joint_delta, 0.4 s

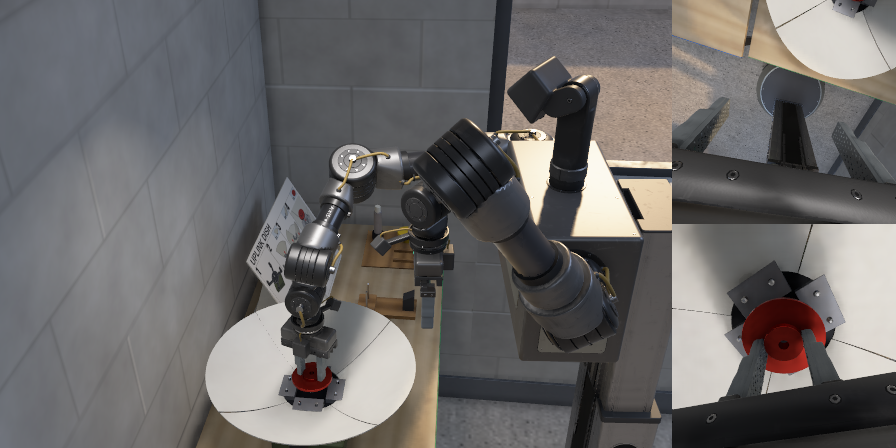R joints 91 -5 -116 74 -65 8 -77, 534 -5 169, 0 0 -100, -92 38 0, 38. L joints 149 18 -110 142 -44 34 -142, 300 125 470, 0 0 -100, 0 -100 0, 110. Torso joints 809. Base. Camera 362 1243 1351, 7 -84 -54, -100 -6 -3

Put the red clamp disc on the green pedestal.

R488496493488507495495463 L500500500500500500501500 B500500500
